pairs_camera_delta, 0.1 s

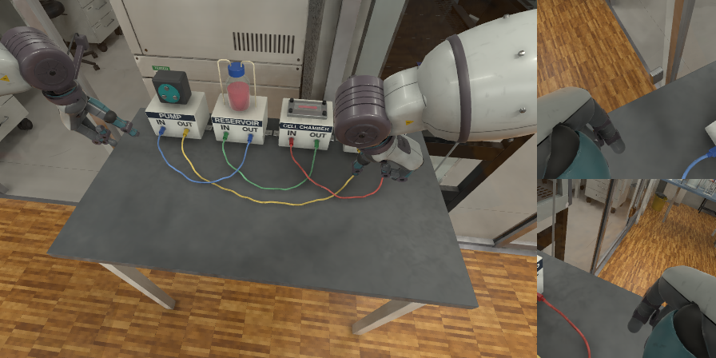R 254 -14 615, -3 42 91, 99 13 -3, 45, tips 22 13 152, 22 103 153, 9 54 93. L -390 -112 697, 51 42 75, 86 -21 -47, 46, tips 21 -12 152, 21 -104 153, 8 -54 93. Base. Head 7 53. Camera 631, 0 -60 -80

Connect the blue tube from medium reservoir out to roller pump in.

R: position x=+39 y=+9 z=-11 rotation rx=-0.1 ry=+0.2 rz=+0.0 grip=+4 thumb thumb_x=+3 thumb_y=-4 thumb_z=+1 index index_x=+0 index_y=+4 index_z=+2 middle middle_x=+0 middle_y=+1 middle_z=+0 | L: position x=-1 y=+2 z=-6 rotation rx=-0.1 ry=+0.0 rz=+0.0 grip=+4 thumb thumb_x=+1 thumb_y=+4 thumb_z=+1 index index_x=+0 index_y=-4 index_z=+1 middle middle_x=+0 middle_y=+0 middle_z=+0 | base forward=+0 left=+0 turn_left=+0.0
